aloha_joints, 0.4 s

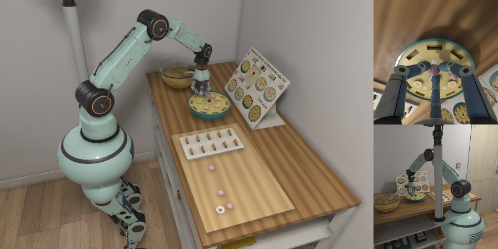R joints -25 44 82 -2 50 22, 530 251 90, 0 0 -100, 100 8 0, 22, tips 0 -20 146, 14 8 145, -18 11 146. Torso joints 320. Base. Camera 104 -980 921, 21 74 -63, 96 -27 0
[-0.440, 0.762, 1.438, -0.039, 0.871, 0.386, 0.16, 0.000, -0.020, 0.146, 0.014, 0.008, 0.145, -0.018, 0.011, 0.146, 0.320, 0.000, 0.000, 0.000]

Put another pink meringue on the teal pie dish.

[-0.439, 0.778, 1.440, -0.037, 0.850, 0.383, 0.05, 0.000, -0.016, 0.145, 0.014, 0.009, 0.145, -0.015, 0.007, 0.144, 0.320, 0.000, 0.000, 0.000]
